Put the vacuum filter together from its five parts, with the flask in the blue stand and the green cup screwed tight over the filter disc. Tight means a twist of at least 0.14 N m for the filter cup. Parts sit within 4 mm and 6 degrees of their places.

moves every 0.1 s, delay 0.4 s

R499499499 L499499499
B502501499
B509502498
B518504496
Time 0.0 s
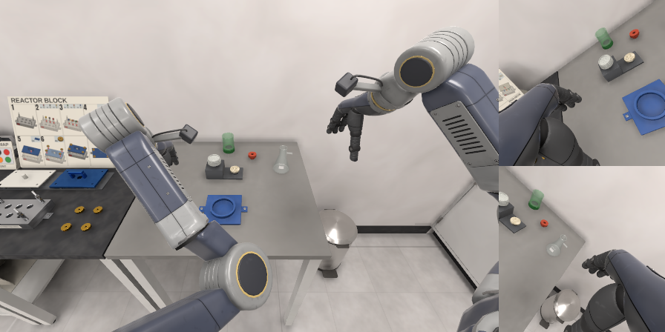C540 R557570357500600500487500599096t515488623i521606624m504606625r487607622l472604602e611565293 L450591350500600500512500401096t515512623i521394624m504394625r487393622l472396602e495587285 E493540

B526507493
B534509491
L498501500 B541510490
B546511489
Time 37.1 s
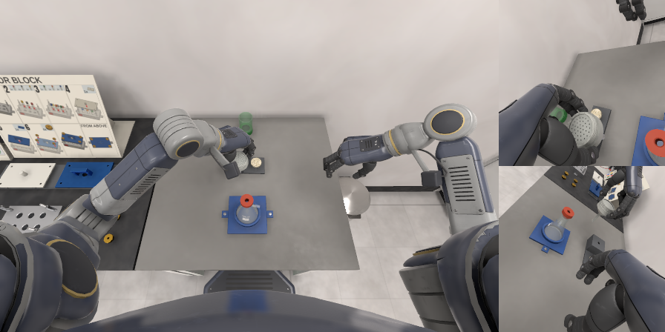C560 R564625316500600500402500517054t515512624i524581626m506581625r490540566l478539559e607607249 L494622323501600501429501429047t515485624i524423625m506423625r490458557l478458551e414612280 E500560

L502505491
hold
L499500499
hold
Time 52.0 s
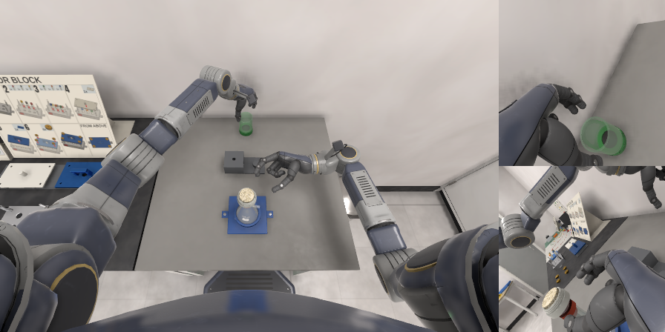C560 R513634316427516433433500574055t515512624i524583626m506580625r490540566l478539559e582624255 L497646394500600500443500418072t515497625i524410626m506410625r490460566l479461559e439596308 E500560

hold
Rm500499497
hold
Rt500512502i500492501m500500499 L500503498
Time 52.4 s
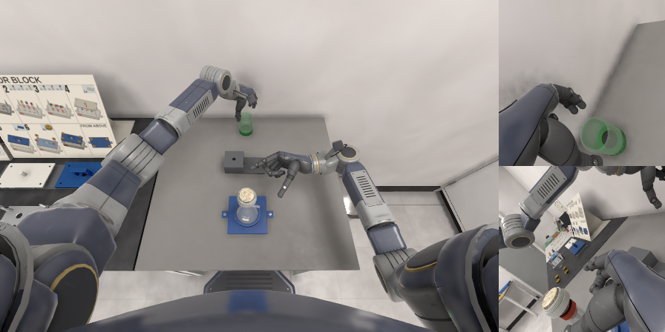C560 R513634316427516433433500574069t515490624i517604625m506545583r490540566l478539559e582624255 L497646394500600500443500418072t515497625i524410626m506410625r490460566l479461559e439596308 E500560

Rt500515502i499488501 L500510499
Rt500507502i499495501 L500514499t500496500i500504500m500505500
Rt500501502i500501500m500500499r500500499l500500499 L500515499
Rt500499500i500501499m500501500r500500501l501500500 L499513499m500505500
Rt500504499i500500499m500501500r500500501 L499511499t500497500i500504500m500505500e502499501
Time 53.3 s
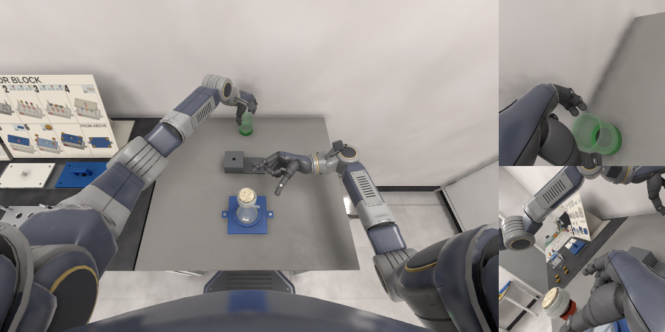C560 R513634316427516433433500574055t515499626i515595627m506543574r490540565l478539559e582624255 L498653394500600500443500418065t515494625i524414626m506414625r490460566l479461559e441597307 E500560

Rt500507500i500494501m500500498r500500498l500500499 Li500505500m500505500
Rt500499500i500499500m500501500r500499500l500500501 Lt500501500i500505500m501500500
Rt500503500i500495500m500500499r500500499l500500499 Li500502500m500499500
Rt500496499i500504499m500500501r500500501l500500501 Lt500494499i499502499m500503499
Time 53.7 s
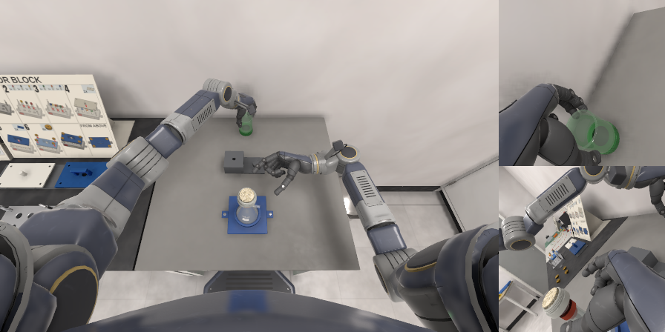C560 R513634316427516433433500574051t515502625i515591626m506543574r490540566l479539559e582624255 L498656394500600500443500418055t515490625i524419626m506421625r490460566l479461559e441597307 E500560

Rt500504500i500498500r500501500l500500499 Lt500487499i499504499m500506499r500500497l500499498
Rt500499500i500502500m500500501r500500501l500500501 L499497498t501484498i499507499m500507498l501500497
Ri500501500 L499490498r500500497l501499497
L500482494500499500500t501485498i499509499m500508498r500500497l501499498
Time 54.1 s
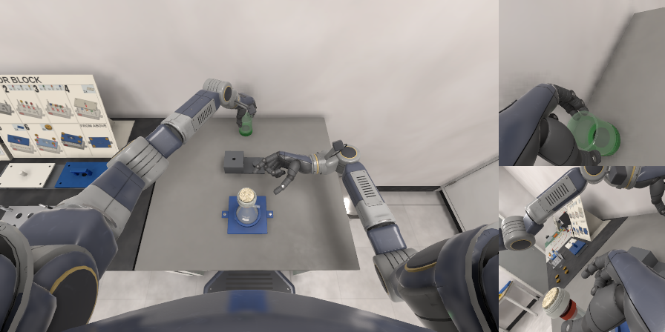C560 R513634316427516433433500574047t515504625i515588626m506544573r490540565l479539559e582624255 L498656394500600500443500418053t515491625i524423626m507422625r490460566l479461559e442597307 E500560

L500474485500497500500l500500498
L500469474500495500500r500500497l500500498
L500467465500495500500
L500466458499495500500i500508499r500500497l500499498
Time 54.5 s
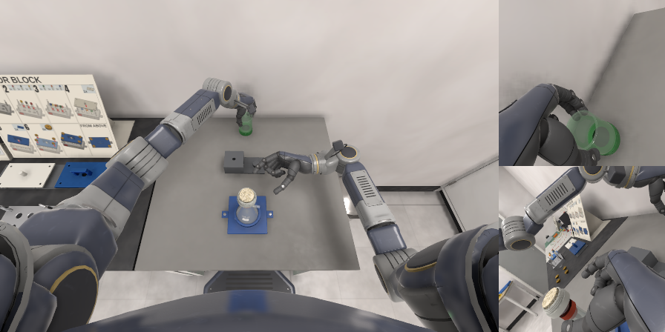C560 R513634316427516433433500574047t515504625i515589626m506543574r490540566l479539560e582624255 L498655394500600500443500418049t515488624i524423625m506424625r491460563l479461557e441597307 E500560

L500468455499495500500e483508487
R500500498 L501470454499495500500e486507489
L501472452499495500500r499499499l500499498e491507490
L501473451499495500500
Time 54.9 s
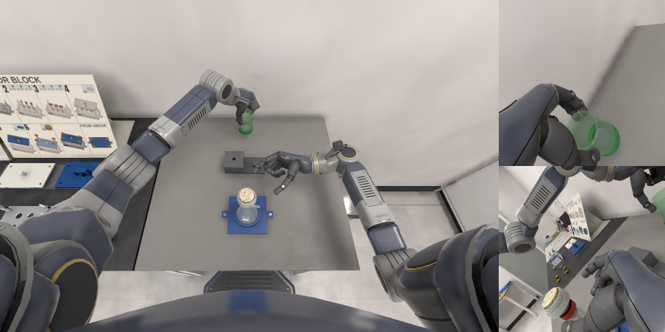C560 R513634316427516433433500574048t515504625i515590626m506543574r490540566l479539560e582624255 L498644386500600501447501415049t515488624i524424625m507424625r491460560l479460554e433601303 E500560

L501474451499495501500
L501475451499495501500r500499499
L501476450499495500500
L501477450499495500500e503500502
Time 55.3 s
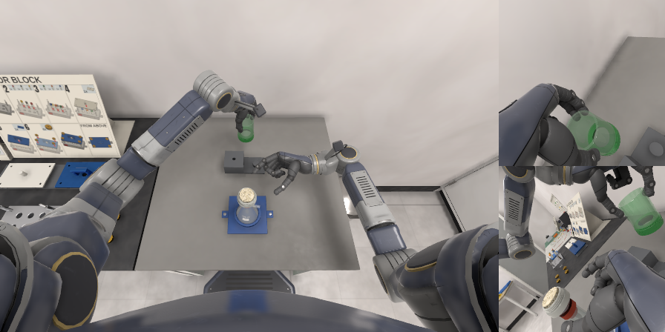C560 R514634316427516433433500574048t515504625i515590626m506543574r490540566l479539560e582624255 L498629365501600501455501411049t515488624i524424625m507424625r490460558l479459552e426605297 E500560

L502478449499495501500r500498499e506497506
L501480448499496501500e512497507
L501482448499496501500e516498508
L502484449499495500500e509480522
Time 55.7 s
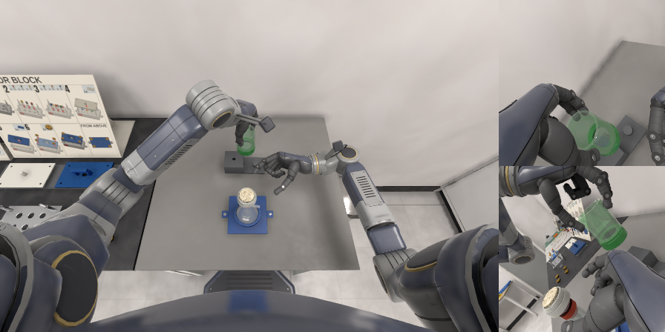C560 R514634316427516433433500574048t515504625i515590626m506543574r490540566l479539560e582624255 L498619346501600501462501408049t515488624i524424625m507424625r490459557l478458551e426608293 E500560

L503489452499495500500e495450540
L500498460499495501500e492439541
L498506474498496501500e498461523
L499509485498497501500e501486508
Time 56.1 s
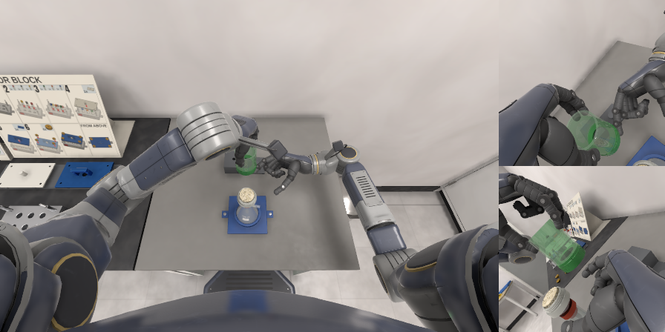C560 R514634316427516433433500574048t515504625i515590626m506543574r490540566l479539560e582624255 L499609322501600501470501405049t515488624i524424625m507424625r490457556l478458551e430608296 E500560

L500506493
hold
L500500499
hold
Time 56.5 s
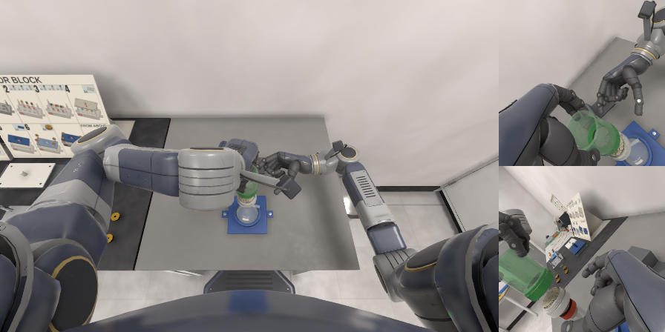C560 R514634316427516433433500574048t515504625i515590626m506543574r490540566l479539560e582624255 L499607306501600502476502403049t515488624i524424625m507424625r490457556l478458551e429589310 E500560

hold
R496500496 L499503500e494498500
R492501492 L499507500501500499500e490495500
R488501489 L499508499e490494500
R486502487 L499508499e492494500
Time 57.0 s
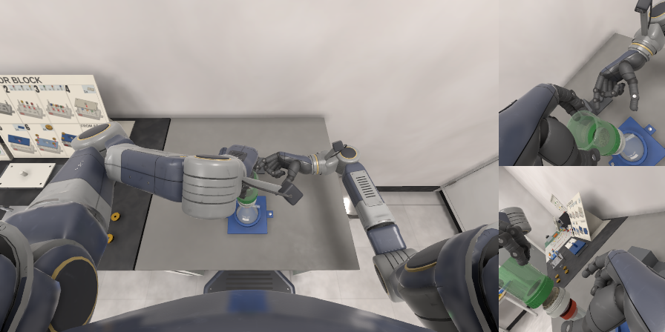C560 R514634316427516433433500574048t515504625i515590626m506543574r490540566l479539560e582624255 L499609304500600500478500402049t515488624i524424625m507424625r490457556l478458551e429588310 E500560

R485503486 L499508499e493494501
R485503486 L500507499e495493502
R486502487 L500504499e496492502
R488502488t500501500i500497500 L500502499e495492503
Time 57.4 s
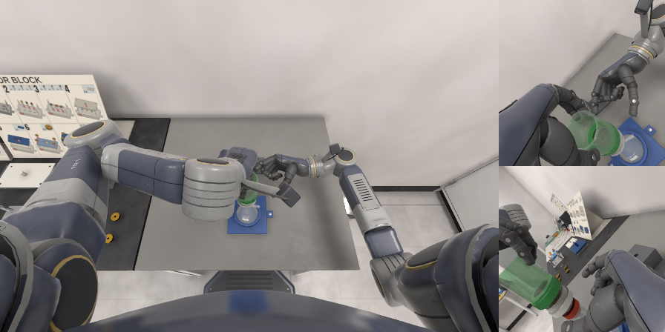C560 R510635313427516433433500574048t515504625i515590626m506543574r490540566l479539560e580625253 L499612304501600501478501402049t515488624i524424625m507424625r490457556l478458551e427586310 E500560

R491502490t500502500i500496500 L500501499t502484499
R493501492
R495500495t500502500i500496500
R497500496t500502500i500496500
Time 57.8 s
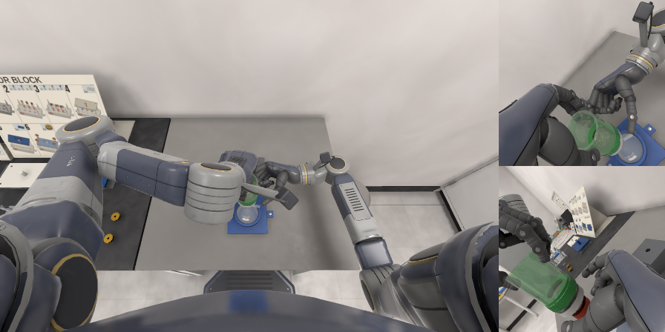C560 R504636308427516434433500574048t515504625i515590626m506543574r490540566l479539560e573628247 L499615304501600501478501402049t515488624i524424625m507424625r490457556l478458551e425583311 E500560

Ri500496500
Rt500502500i500496500
Rt500502500i500496500
Rt500502500i500495500
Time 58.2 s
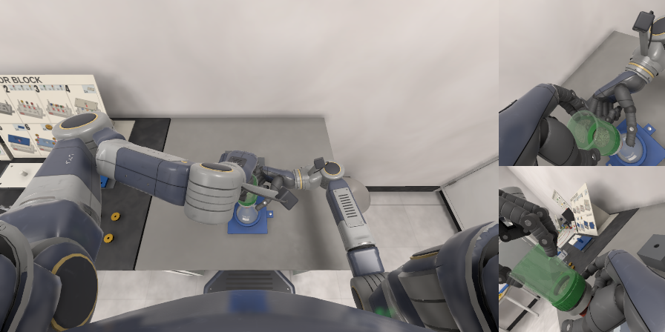C560 R501637305427516434433500574045t515505625i515586626m506543574r490540566l479539560e569629244 L499615305501600501478501402049t516488625i524424625m507424625r490457556l478458551e425582311 E500560

Rt500502500i500500499
Rt500503500i500501500
hold
Rt500503499 Lt501480497i498510498m499510498
Rt500503500 L500500499501501500500t502469493i498515497m499514496r500500501
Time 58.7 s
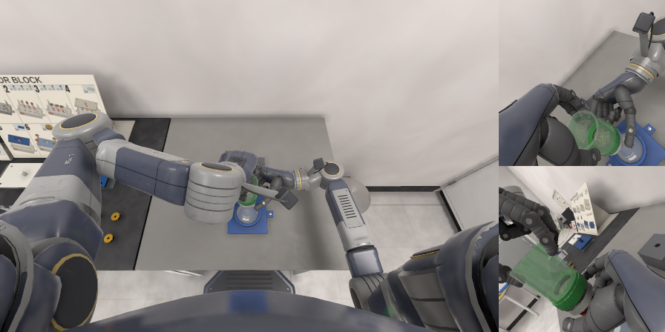C560 R501637305427516433433500574038t515509625i515580625m506543574r490540566l479539560e568629244 L499615304501600500478501402049t516488625i524424625m507424625r490457556l478458551e425582311 E500560

Rt500504500 L500500499501503500500t502467493i498516497m499515496
Rt500504500 L500500499500508500500t502466492i498517496m500516495
Rt500504500 L500500499500516500500r499500499
Rt500499500i500499500 L500501499500530500500e456488483
Rt500512498i501487498m500500498r500500498l500500499 L500501498500542500500
R499500499t502524495i503475495m500500497r500500497l501500497 L500501498500547499500e448479470
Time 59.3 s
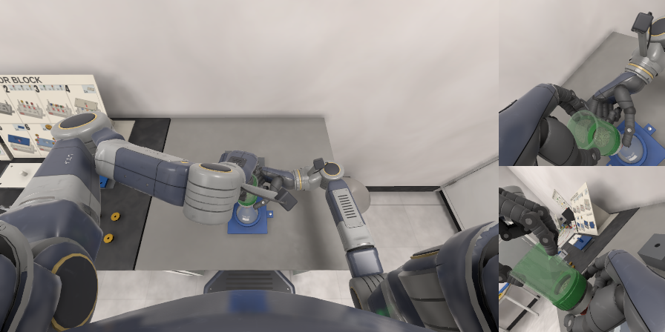C560 R501637305427516433433500574035t515513624i515581626m506543574r490540566l479539560e568629244 L499615305501600501477501403048t516487624i524424625m506425625r490457556l478458551e424582311 E500560

Rt502532492i503469492m500500497 L500501498500547499500e459470476
R500500499i503471493m500500497r500500497l501501497 L500501498500543499500
Rt502533491i503469492m500500497r500500497l501500497 L501501499499540499500e488464495
R501501499i504469492m500500497r500500497l500500498 L501501499499538499500e497467502
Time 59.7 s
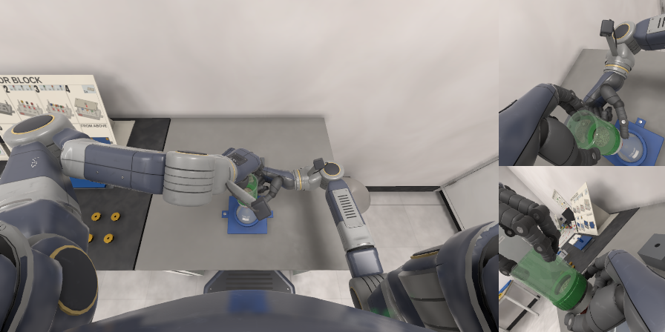C560 R501637305427516434433500574032t515515625i515580625m506543574r490540566l479539560e568629244 L499616304500600500438500421048t516487625i523424625m506425625r489457556l478458551e408577305 E500560

Rm500500497r500500497l500500498 L501501499500536499500
L501500498500536500500
Rm500500497r500501497l500501498 L500501498499540500500
L500501498499546500500e525516519
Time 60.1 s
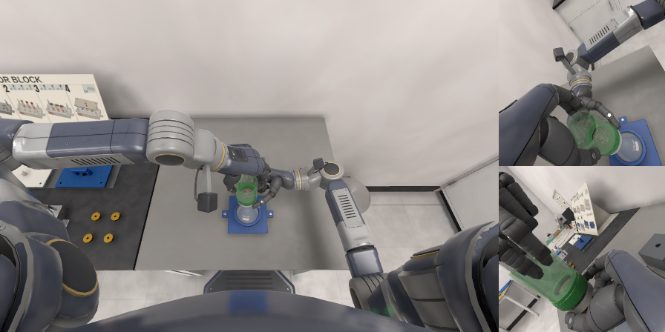C560 R501636305427516433433500574030t515516624i514578625m506544570r490540562l479540556e568629244 L500615304500600500403500477048t516487625i523424625m506425625r489457556l478458551e396562299 E500560

Rm500500497l500501498 L501501498500549500500t501467492
Rm500501498r499501499 L501501497500549500500e540504525
L500501497500549501500
L500501497500550501500e546498522
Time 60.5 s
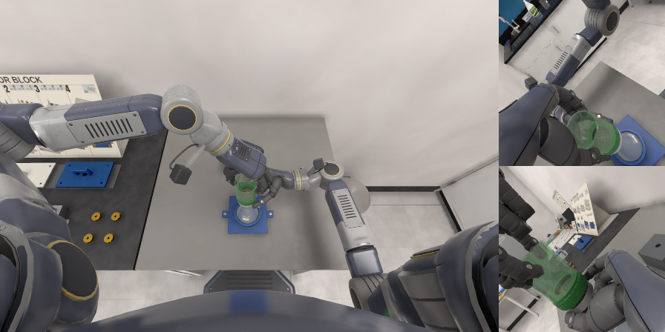C560 R501637305427516434433500574029t516516624i514578625m506544566r491540559l479540553e568629244 L500616304501600499405501532048t516487625i523424625m506425625r489457556l478458551e400564302 E500560

Rt501532491i505469492r500501499l500501499 L500501498500550501500e547495519
L499501498500549501500e545492515
L499501498500539501500e536489510
L499501498500526501500t500470493i499515497m500515496e523485506
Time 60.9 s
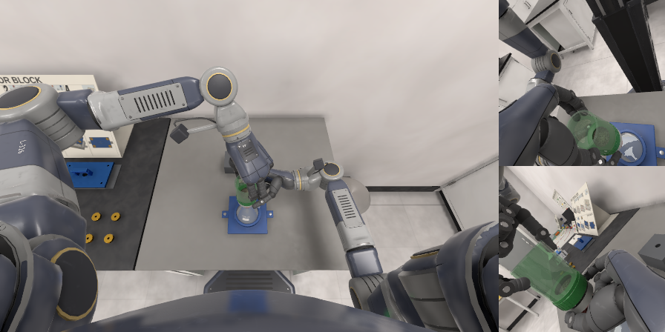C560 R501637305427516434433500574030t516516624i514578625m506544563r490541557l478541552e568629244 L500616304500600499452501588048t516487625i523424625m506425625r489457556l478458551e416566312 E500560

L499501499500514501500t500486498i500507499m500507498e515485504
Lt501500500i500499500m500499500
Lt501501500i499498500m500498500
Lt500502500i499497500m500497500
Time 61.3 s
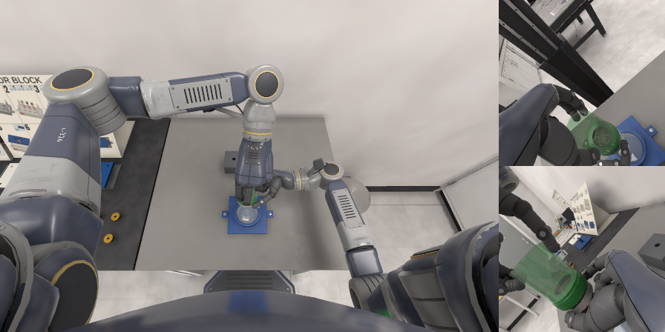C560 R500637305427516433433500574030t516517624i516578625m506545563r490542556l478542551e568629244 L499616303500600499518501598048t516487624i523424625m506425625r489457556l478458551e434563318 E500560

R499500499500500501500 Lt500503500i500496500m500497500
L499500498t500504500i500494500m500493500r500502502l500501501
Lt499502500m500495500r500502506l501502505
Lt499499500i500498500r500500505l500501504
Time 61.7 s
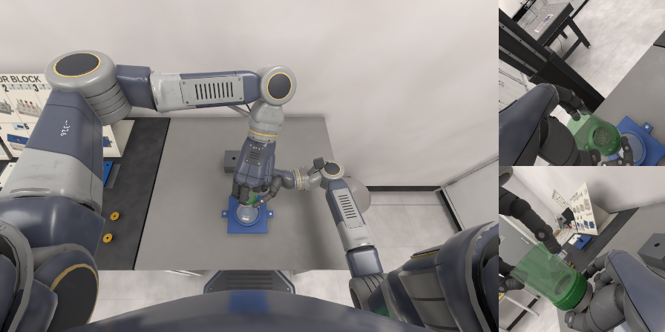C560 R501636305427516434433500574030t516517624i516578625m506545563r490542556l478542551e568629244 L499615303499600499530501595051t516489624i524423625m506424625r489457556l478458551e437558320 E500560

L500499500501485500500t499503500i500495500m500494500r500500503l500501503
L500499500501464500500i500495500r500500502l500500502e468506493
L499499500500452499500t500503500e455504488
R499500498 L499499499500450499500r500500502l501500502
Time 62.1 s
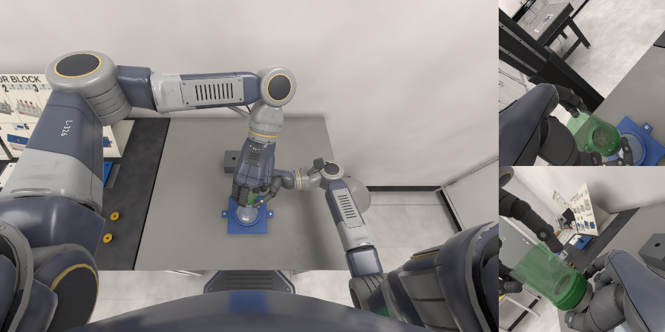C560 R500636305427515433433500574030t516517624i516578625m506545563r490542556l478542551e568629244 L499615303499600499530501595061t516493624i523417625m506417625r490459558l478460553e437558320 E500560

L499499499500450499500r500500502e452502480
L500499500500449499500r500500502l500500502
L500499500501449500500r500500502l500500502e459492476
L500499499501450500500e464483476
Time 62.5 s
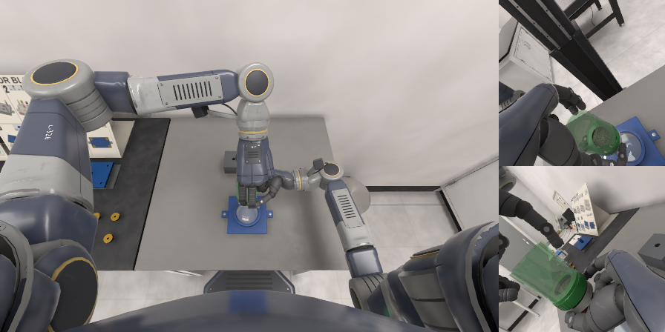C560 R500637305427515433433500574030t516517624i516578625m506545563r490542556l478542551e568629244 L499616303499600500486500599069t515495624i523412625m506411625r490459562l478460556e426560317 E500560

L500499499500455499500r500501501e474475480
L500499499500462499500
L499500500501465500500e496459491
L500499500501468500500
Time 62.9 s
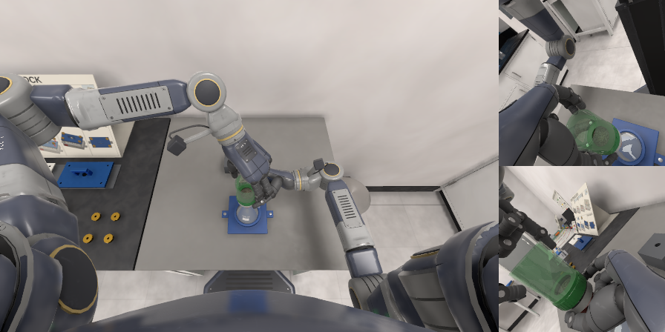C560 R501637305427515434433500574030t516517624i516578625m506545563r490542556l478542551e568629243 L500616304499600500421500561069t515496624i523411625m506411625r490459565l478460559e407559307 E500560

L500499498500471500500e505473498
L500500497499472500500e500505501
L500500498500470500500e495537505
Re501500500 L500500500500464500500e502561510
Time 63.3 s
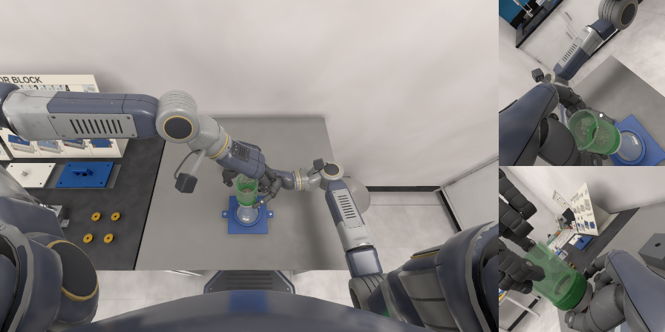C560 R501637305427515433433500574030t516517624i516578625m506545563r490542556l478542551e568629244 L500616304499600500400499503069t515496624i523411625m506411625r490460566l478460559e399545301 E500560

L500499501501458500500t500497500i500503500m500503500
L500499501501453500500t500495500i500506500m500505500
L501500500501451500500t500495500m500505500
L501500499501460501500t500495500i500505500m500505500
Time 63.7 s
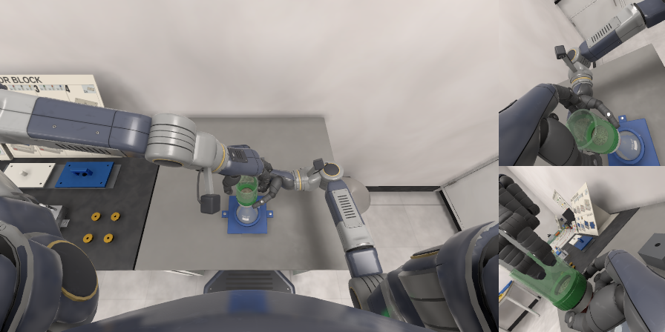C560 R500637305427515433433500574030t516517624i516578625m506545563r490542556l478542551e568629244 L499616304499600500408499460069t515496624i523411625m506411625r490460566l478460559e399546301 E500560

Rt502532491r500501500 L500500499500474501500t500495500i500505500m500505500
L498500499500486501500t500495500i500505500m500505500
Lt500496500i500505500m500505500
Lt500501500i501500500m500505500
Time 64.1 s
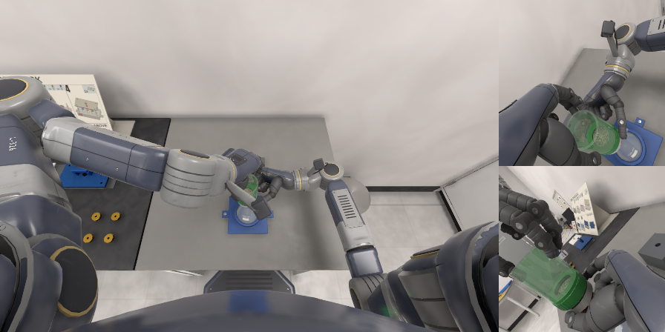C560 R501637305427515433433500574030t516517624i516578625m506545563r490542556l478542551e568629244 L499615304501600500446500416062t515492624i523416625m506415625r490460566l478460559e414563312 E500560

Li500499500m500505500
Lt501490499i499504499m500503499
Lt502476497i499511499m500507498r500500497l501500498
L500500499t503466493i499516498m499513496
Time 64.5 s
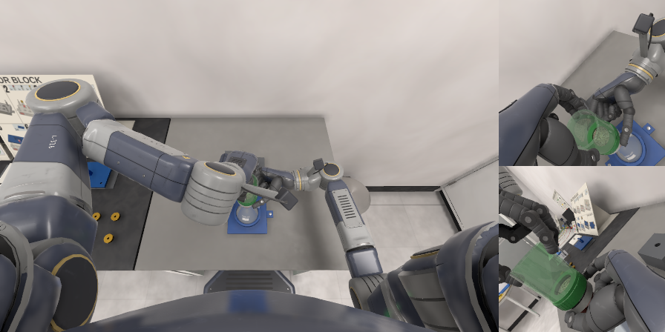C560 R501637305427515433433500574030t516517624i516578625m506545563r490543556l478542551e568629244 L499615304501600500478500402052t515488624i524421625m506421625r490460566l478460559e424567315 E500560

L501501499m499514496r500500497l501499497
Lt503467492i498518497m499516496r500500497
Ll501500498
Lr500500497l500500498
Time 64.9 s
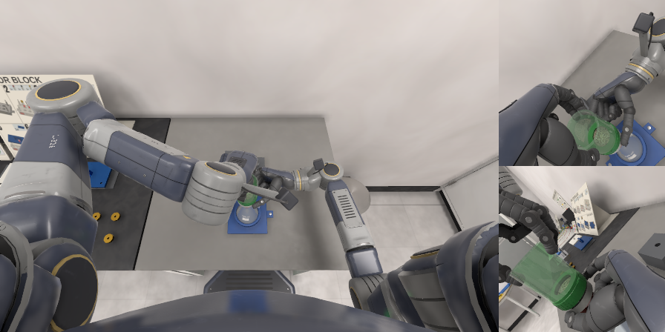C560 R501637305427515433433500574030t516517624i516578625m506545563r490543556l478542551e568629244 L499615304500600500478500402050t515488624i523422625m506423625r490460566l478460559e425567316 E500560

hold
L500501499500508500500r500499497l500500498e488493497
L500501499500528500500
L499501499500543500500r500499498l500499498e440481473
L499502499500548500500
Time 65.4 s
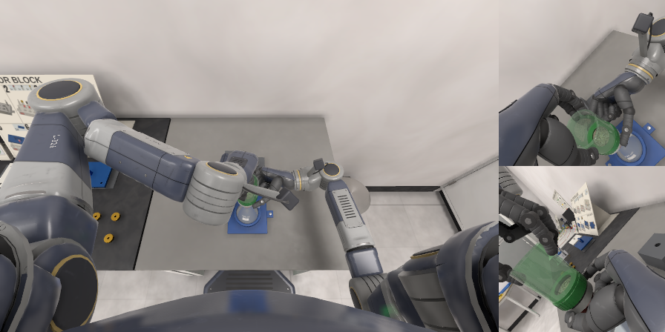C560 R501637305427515433433500574030t516517624i516578625m506545563r490543556l478542551e568629244 L499615304500600500478500403048t514486624i524423625m506424625r490460561l479460555e425567316 E500560

L500501498500547500500
L500501499500540499500r500499499l500499499e475465479
L501502499500534499500e492451489
L501501499500531499500e502455494
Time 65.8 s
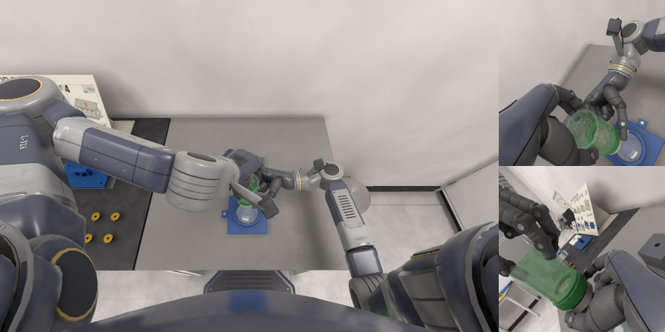C560 R501637305427515434433500574030t516517624i516578625m506545563r490543556l478542551e568629244 L500615304500600500444500417047t515486624i523423625m505424625r490459558l478459553e411562310 E500560

L500501500500530499500r500499499
Rt503533491i502469492 L500501501500529499500
L500501500499528499500
L501501499499531499500
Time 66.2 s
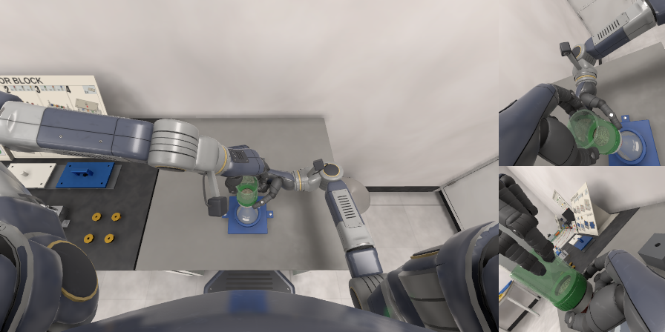C560 R501638305427515433433500574030t516516624i516578625m506545563r490543556l478542551e568629244 L500616304499600500409499459047t515486624i523423625m505424625r490458557l478458552e400547302 E500560

L501501498500540500500e513535514
L501501498500548500500e525527520
L502501498500552500500t501467492
L502501498500552500500e543514525
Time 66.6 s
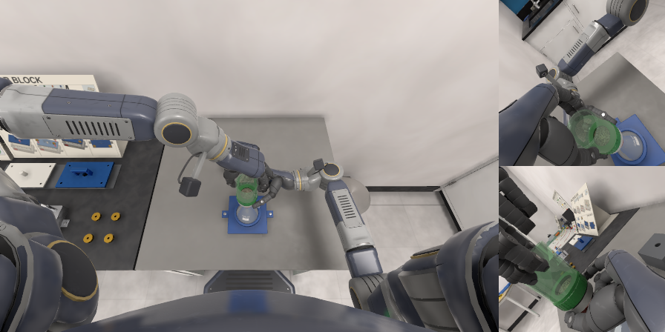C560 R501637305427515434433500574030t516516624i515578625m506545563r490543556l478542551e568629244 L500616305500600500400500507047t515486625i523423625m505424625r490457556l478458551e400546301 E500560

L501501498500552500500e545505523
L500501497500552500500e547501520
L500501497500551500500e550497517
L501501498500547500500
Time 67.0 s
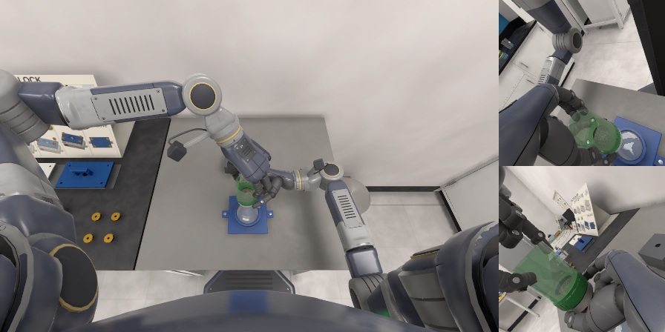C560 R501637305427515434433500574030t516516624i515578625m506545563r490543556l478542551e568629244 L500616304500600501427500568047t515486625i523423625m505424625r490457556l478458551e409558309 E500560

L500501499500534501500
L500501499500520501500t500478496i499511498m501510497
L500501499500509500500t500495500i500503500m500502500e510496502
Re502500501 Lt500501500i500499500m500499500
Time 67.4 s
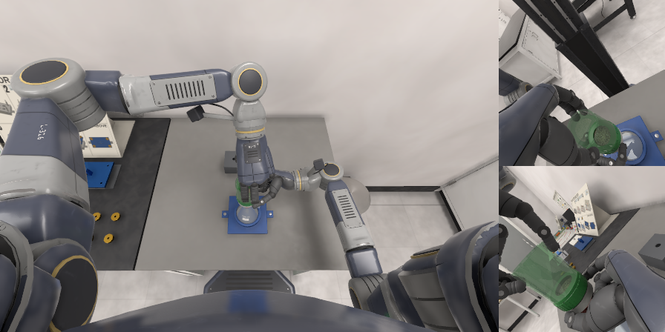C560 R501637305427515434433499574030t516516624i515578625m506545563r490543556l478542551e568629243 L500616304501600500496500600047t515486625i523423625m506424625r490457556l478458551e428559318 E500560

Lt500502500i500498500m499498500
Lt500503500i500497500m500497500
Lt500504500i500495500m500495500r500500501l500500501
Lt499504500i500494500m500494500r500500503l501502503
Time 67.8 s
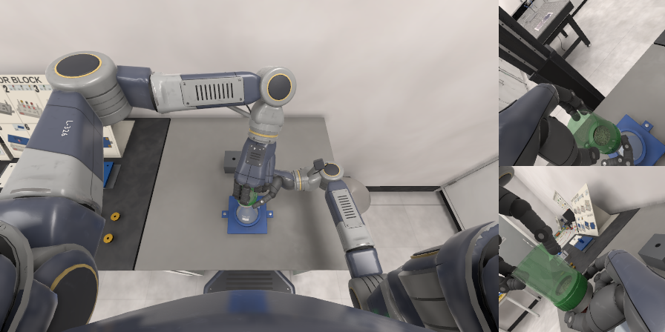C560 R500636305427515434433499574030t516517624i515578625m506545563r490543556l478542551e568629244 L500615304500600500530500595049t516487625i524422625m506424625r490457556l478458551e438557320 E500560

Rt501532491 Lt499501500i500497500m500496500r500501504l501503505
L499500499500494500500t499504500i500495500m500494500r500502507l500501504
L499500499501475500500l500500503
L499499499501457500500m501496500r500499503l500500503
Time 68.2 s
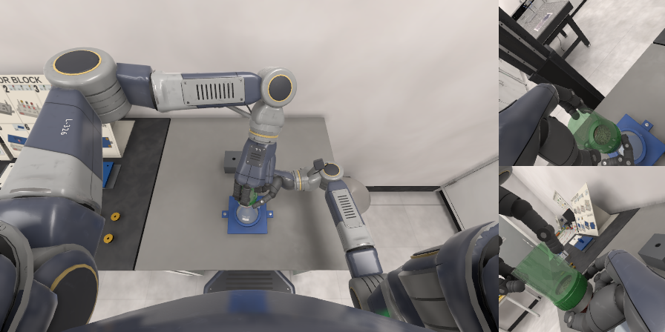C560 R500637305427515434433500574030t517517624i515578625m506545563r490543556l478542551e568629244 L500616304500600500530500595056t516490625i524419626m506420625r490457556l478458551e438557320 E500560

L499499499500450499500r500500502e452504486
L499499499500450499500r500500502
L499499500500450500500e453500479
L500500500500449499500r500501501l501500501e457493477
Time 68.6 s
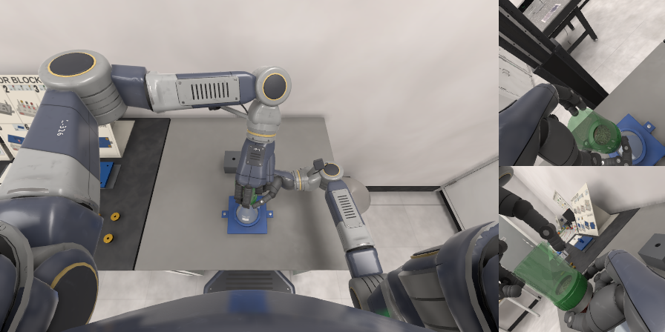C560 R500637305427515434433500574030t517517624i515578625m506545563r490543556l478542551e568629244 L500616303500600500522500598065t515494625i524413626m506414625r490459562l478460556e433558319 E500560

L500500499500449499500
Rt500532491 L500499499500452499500e469479478
L500499499500459499500
L500500499500465500500e493462490
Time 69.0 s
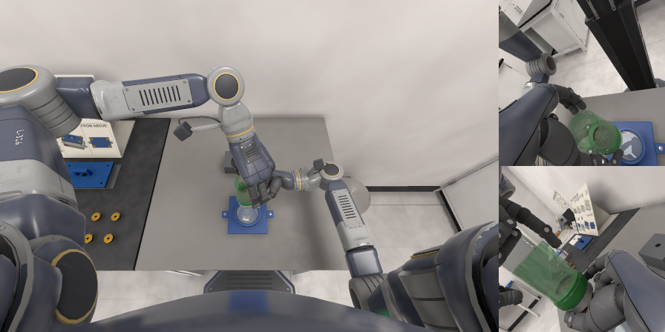C560 R501637305427515434433500574030t517517624i515578625m506545563r490543556l478542551e568629243 L500616304499600501442499581069t515496625i524412626m507411625r490459565l478460559e414560312 E500560

L500500500500468500500e504451494
L500500499500471500500e508460496
L500500498500473500500e503489499
L500499498500474500500e494520502
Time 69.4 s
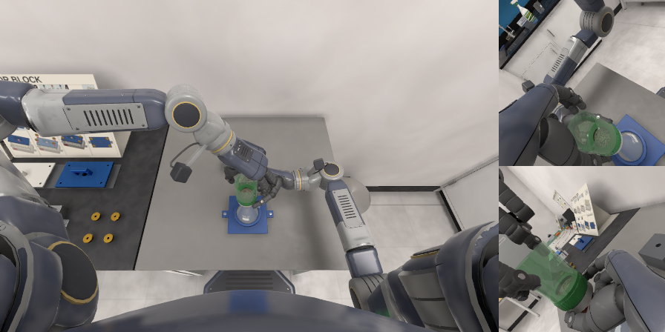C560 R501637305427515434433500574030t516517624i515578625m506545563r490543556l478542551e568629244 L500616304500600500403500523069t515496625i524412626m507411625r490460566l479460560e401550303 E500560

L500499499500472500500e493544506
L500500500500465500500e503554512
L500500501500458500500t500498500i500503500m500503500
L500500501501453500500t500497500i500504500m500505500
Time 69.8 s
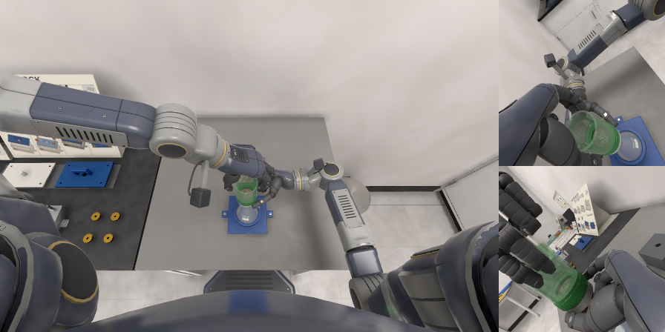C560 R500637305427515433433500574030t516517624i515579625m506545563r490543556l478542551e568629244 L500616304499600500402499478069t515496625i524412626m507411625r490460566l479460560e402536301 E500560

L501500500501451500500i500504500m500505500e558524532
L501499499501461501500t500497500i500504500m500505500
L500499499501475501500t500497500i500505500m500505500
L498500499500487501500t500497500i500505500m500505500
